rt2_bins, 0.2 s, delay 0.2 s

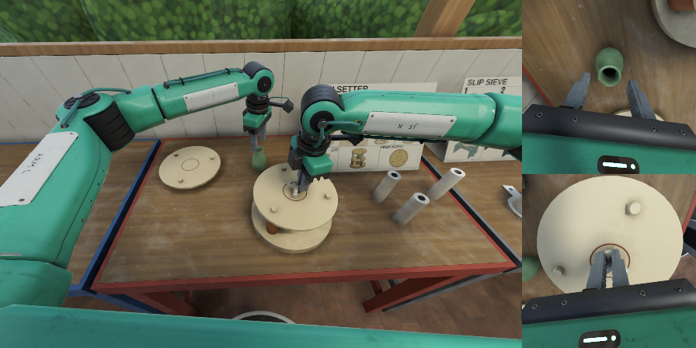R 467 -86 960, 0 0 -100, -94 -33 0, 9. L 668 43 936, 0 0 -100, -93 36 0, 54. Base. Camera 136 4 1346, 68 4 -73, 6 -100 0

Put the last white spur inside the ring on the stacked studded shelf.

0 128 128 125 128 128 128 239 128 128 116 127 129 128 131 128 128 128
